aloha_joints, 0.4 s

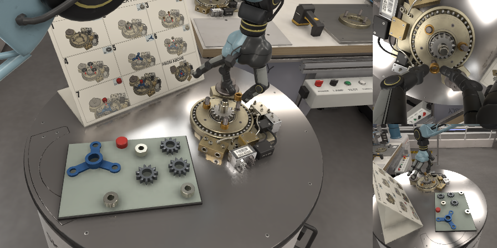R joints -33 57 15 57 -14 67 -90, 739 566 92, 1 1 -100, -72 69 0, 21, tips 0 -24 175, 30 124 156, 0 21 177, -30 126 155. Torso joints 624. Base. Camera 508 -99 584, 10 73 -67, 99 -8 7
[-0.578, 0.988, 0.258, 0.994, -0.237, 1.172, -1.567, 0.14, 0.000, -0.024, 0.175, 0.030, 0.124, 0.156, 0.000, 0.021, 0.177, -0.030, 0.126, 0.155, 0.624, 0.000, 0.000, 0.000]

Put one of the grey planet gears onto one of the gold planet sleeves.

[-0.499, 0.758, 0.343, 1.362, -0.273, 1.055, -1.784, 0.35, 0.000, -0.041, 0.176, 0.030, 0.125, 0.156, 0.000, 0.038, 0.178, -0.030, 0.126, 0.156, 0.624, 0.000, 0.000, 0.000]
